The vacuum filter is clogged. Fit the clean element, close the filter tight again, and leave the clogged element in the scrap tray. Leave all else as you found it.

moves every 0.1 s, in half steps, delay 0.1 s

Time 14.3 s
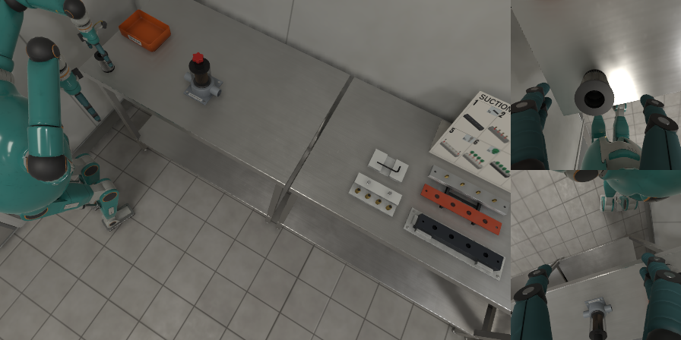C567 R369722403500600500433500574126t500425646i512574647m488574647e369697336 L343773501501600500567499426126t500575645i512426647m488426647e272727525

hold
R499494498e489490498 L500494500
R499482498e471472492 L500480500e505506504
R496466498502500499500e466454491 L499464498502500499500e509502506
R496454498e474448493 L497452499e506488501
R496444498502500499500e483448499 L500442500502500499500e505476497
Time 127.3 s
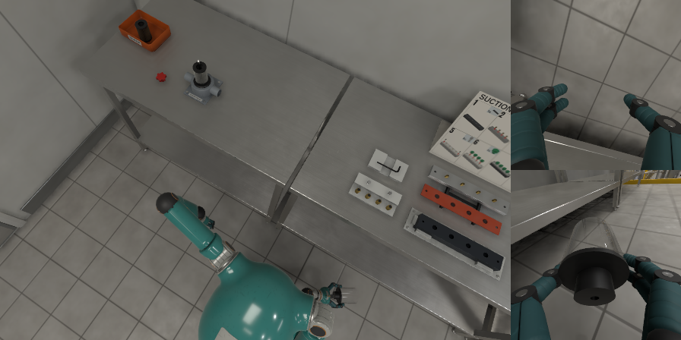C567 R644978254591541497497500400079t500449645i512545647m488544647e571917194 L445944351500600499402500521082t500550645i512451647m488452646e423814343

R500476500e498482497 L500476500e500476496
R500470500e498478497 L500470500e498470494
R500462500e498472497 L500462500502500499500e496464490
R501454502e497466495 L500456500e495458489
R501448502e497462495 L500450500e497454488
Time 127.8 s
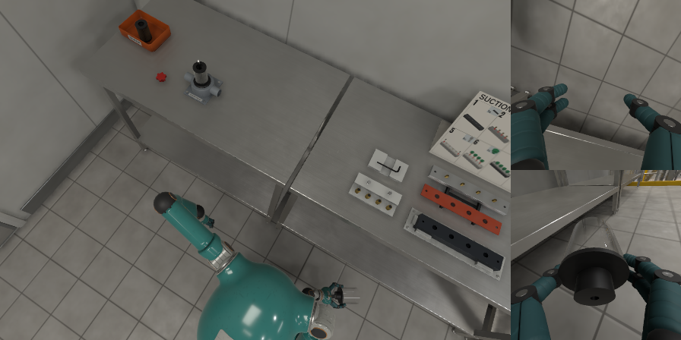C567 R644968255591541497497500400079t500449645i512545647m488544647e570910193 L445934351500600500402500521082t500550645i512451647m488452646e422805341

R501444502e496460493 L500446500e496450486
R501448502502500499500e497460495 L500450500e494454487
R501456502e499462498 L500456500e492460491
R500460500e497462499 L500460500e491464494
R500460500e497462499 L500462500e491466494
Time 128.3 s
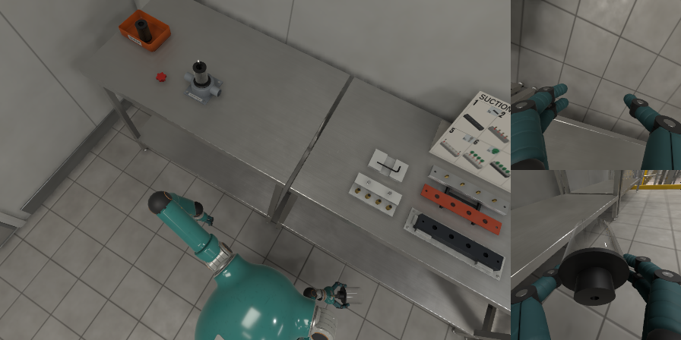C567 R644955255591541497497501400079t500449645i512545647m488544647e569899192 L445921351500600500402500521082t500550645i512451647m488452646e420793338

R500458500e499460498 L500460500e490464492
R500456500e500460500 L501458502e490462492
R501458502e498460501 L500460500e490464492
R499458503e498460501 L500460500e490464492
R499460503e500460500 L500460500502500499500e490464492
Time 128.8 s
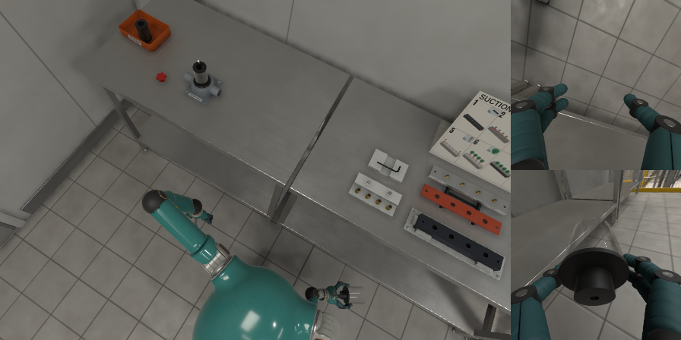C567 R644943255591541497497501400079t500449645i512545647m488544647e569888193 L445910352500600500402500521082t500550645i512451647m488452646e418783336

R500462500e500460500 L500462500e490466492
R500462500e500460500 L500462500500500500500e491468494
R500458500e497460499 L500458500e491464494
R500458500e497460499 L498460501e491464494
R500460500e499460498 L501462502e491468494
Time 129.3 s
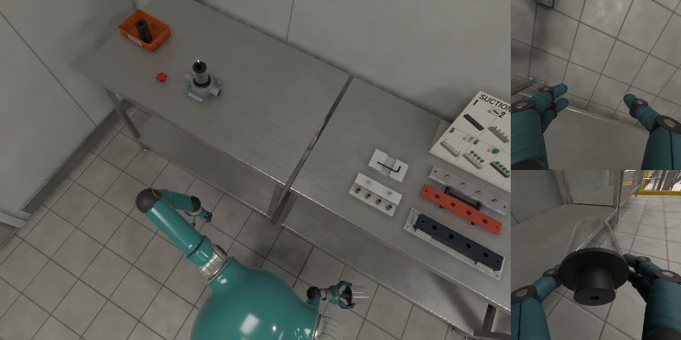C567 R644932255591541497497501400079t500449645i512545647m488544647e569877193 L445898352501600501402500520082t500550645i512451647m488452646e415773334

R500462500e500460500 L500462500e491468494
R500458500e499460498 L500458500e493464493
R500458500e497462499 L500460500e494464494
R500460500e497462499 L500462500e494466494
R500458500e499462498 L500458500e493464493
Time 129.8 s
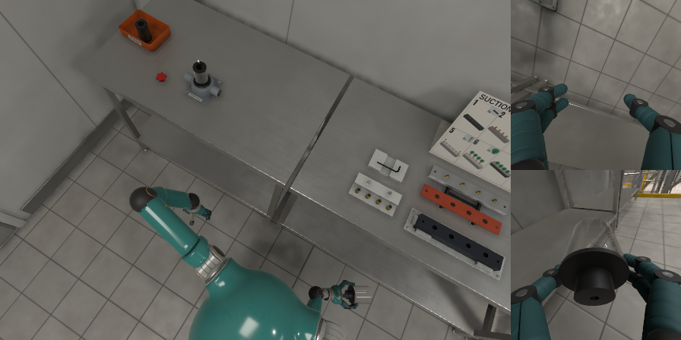C567 R644921255591541497497501400079t500449645i512545647m488544647e568867193 L445888352501600501402500520082t500550645i512451647m488452646e413764332

R499460498e499462498 L500458500e494464494
R499460498e499462498 L500460500e494464494
R498460501e497462499 L500462500e494466494
R499458503e497462499 L500460500e494464494
R501458502e499462498 L500458500e496462493
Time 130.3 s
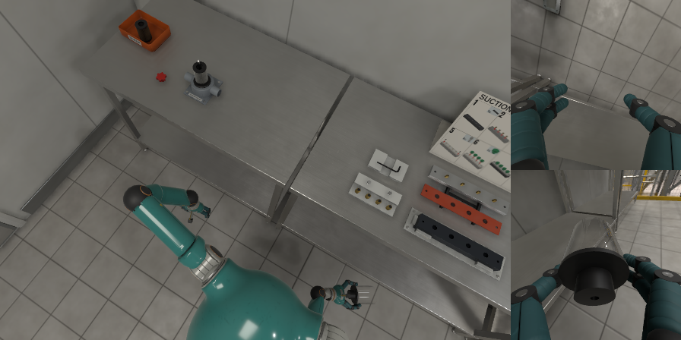C567 R644910255591541497497501400079t500449645i512545647m488544647e568856192 L445876352501600501402501521082t500550645i512451647m488452646e412754330

R500460500e499462498 L500460500e495466496
R500458500e499462498 L500458500e494464494
R500456500e499462498 L500458500e496462493
R500458500e499462498 L500460500e495466496
R500458500e497462499 L500460500e494466494
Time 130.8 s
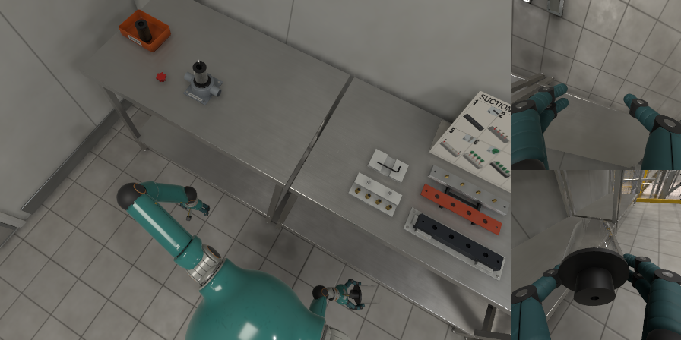C567 R644898255591541497497501400079t500449645i512545647m488544647e568846192 L445865352501600501402500521082t500550645i512451647m488452646e410744329

R500460500e497462499 L501460502e494466494
R502458499e499462498 L500458500e494464494
R500456500e499460498 L500456500e494464494
R500456500e499460498 L500458500e493464493
R500460500e498460501 L500462500e491470494
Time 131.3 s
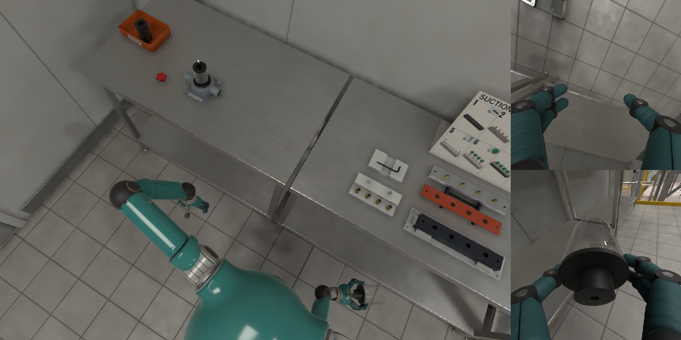C567 R644887255591541497497501400079t500449645i512545647m488544647e567835192 L445853352501600501402500521082t500550645i512451647m488452646e409734327

R500464500e498458501 L499464498e491474494
R499468498e501458502 L500468500e490478495
R499476498e501462502 L499476498498500501500e490486495
R499482498e501474502 L497482499e492490495
R499488498498500501500e500486500 L499488498e495492496
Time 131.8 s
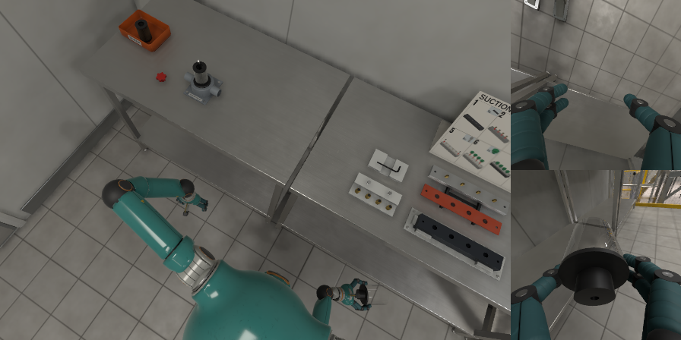C567 R644879255591541498497501400079t500449645i512545647m488544647e568825193 L445846352500600500402500520082t500550645i512451647m488452646e406728325

R498494497e499494498 L501494497
R499498498e499498498 L499498498
Re499500498
hold
L501498502500500500500
L501498502
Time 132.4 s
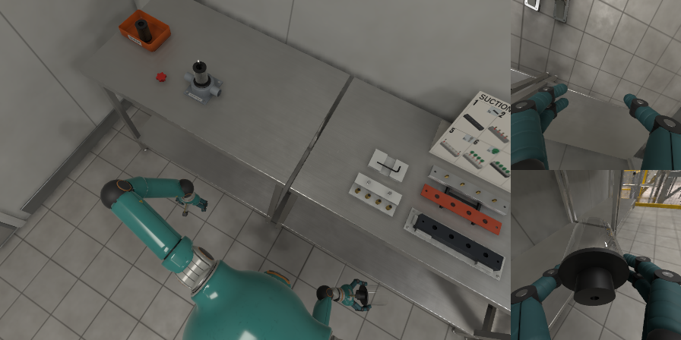C567 R644879254591541497497500400079t500449645i512545647m488544647e567824192 L444845351500600500402500521082t500550645i512451647m488452646e406728325

R502488503e500494500 L502488503e498494497
R504468507502500499500e499478503 L503470505502500499500e491482489
R505450508503500498500e500462504 L502454506503500498500e484474482
R504448507e499454503 L500450504e478478476
R500456500e498456501 L499458498e475492476
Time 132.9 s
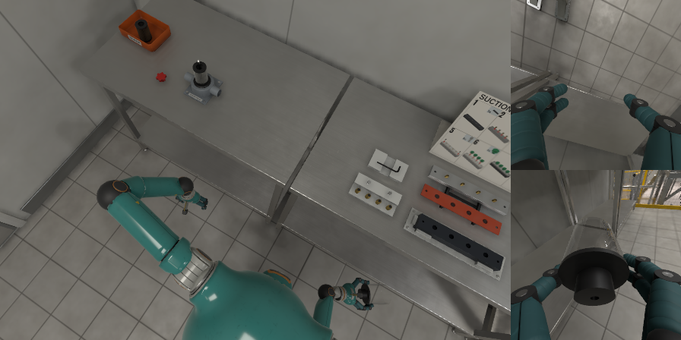C567 R645871256592540498497502400079t500449645i512545647m488544647e567817193 L445837353501600502402501521082t500550645i512451647m488452646e403723321

R496472493498500501500e497458499 L497472495498500501500e474510474
R492496488497500502500e497476499 L496494493497500502500e482522483
L497506495e492518495
R495506496 L500506496498500501500
hold
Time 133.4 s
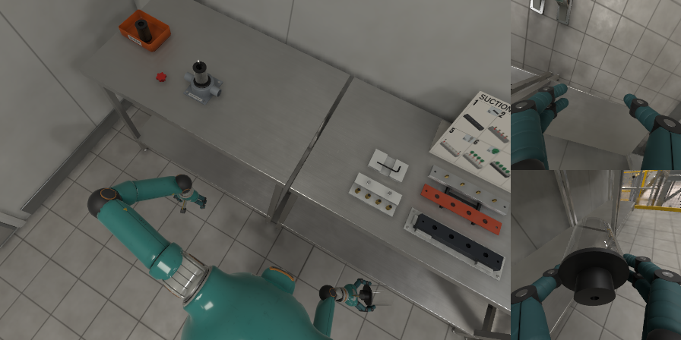C567 R644868254591541497497500400079t500449645i512545647m488544647e567812193 L444834351500600499402500520082t500550645i512451647m488451646e399727318

hold
R491492501492490495500
R478486500483478492500 L501498502
R466480495472468489500
R455474496464458485500
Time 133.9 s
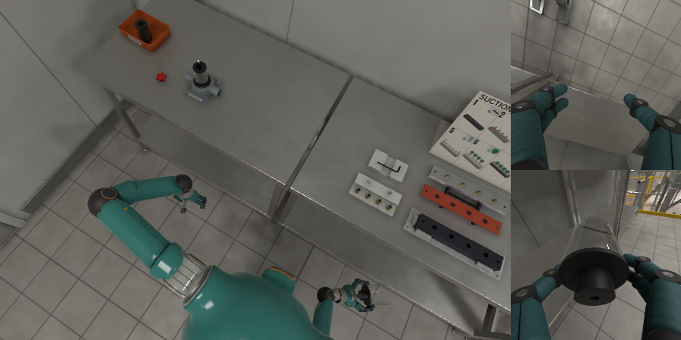C567 R640866254593538504508491401079t500449645i512545647m488544647e566811186 L445833351500600500402500521082t500550645i512451647m488451646e399726318

R446472501462452484500
R442470506462448484500
R436470512463446483500
R431472515465446482500e522472438
R427472523469444482500
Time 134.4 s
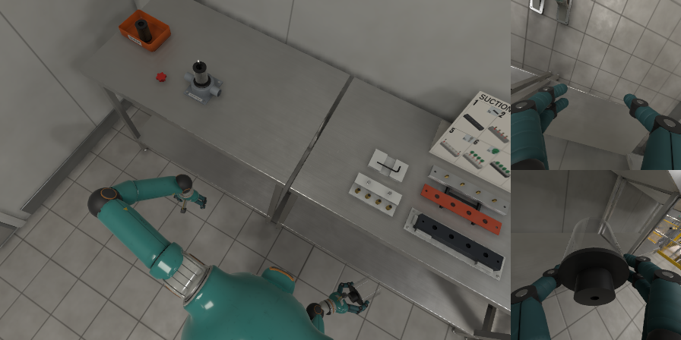C567 R624858256588531536547454424079t500449645i512545647m488544647e568804168 L445833351500600500402500520082t500550645i512451647m488451646e399726318

R426474528473442484500
R423474535477438486500
R421476540480436487500
R421474543485436488500
R421472548491436489500
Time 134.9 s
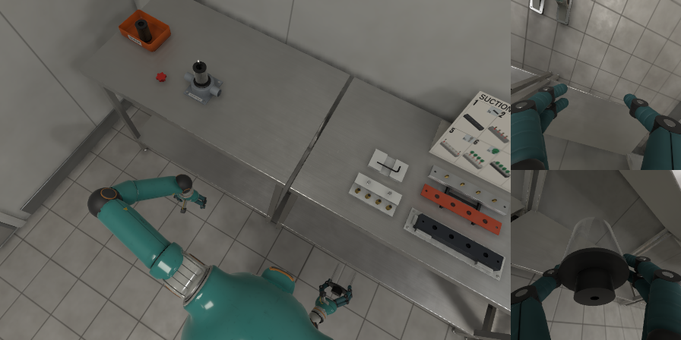C567 R602851266561532572569433472079t500449645i512545647m488544647e579797158 L445833351500600500402500520082t500550645i512451647m488451646e399726318

R423470551496434493500
R427468553500432496500e591480516 L500496500
R432462553505432497500e595480527 L508482502
R438456551509434499500e590480538 L520464502
R445448551512434500500e588480546 L532440501
